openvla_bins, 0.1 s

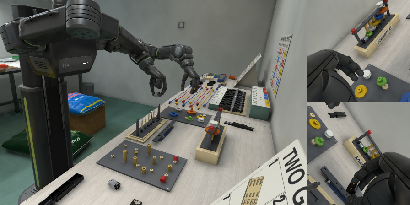R 14 -38 841, -8 99 13, 93 12 -34, 15, tips 13 26 104, 20 52 105, 6 53 105, -8 35 50, -18 34 45. L 161 -59 953, -23 96 17, -64 -28 72, 46, tips 12 -10 105, 20 -68 105, 5 -69 105, -8 -34 55, -18 -33 50. Base. Camera 377, 6 -94 -33

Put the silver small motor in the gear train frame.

129 133 132 126 130 133 2 128 128 128 128 128 128 128 128 128 128 128 128 128 128 128 130 130 129 133 133 124 147 128 128 128 128 128 128 128 128 128 128 128 128 128 128 128 128 128 128
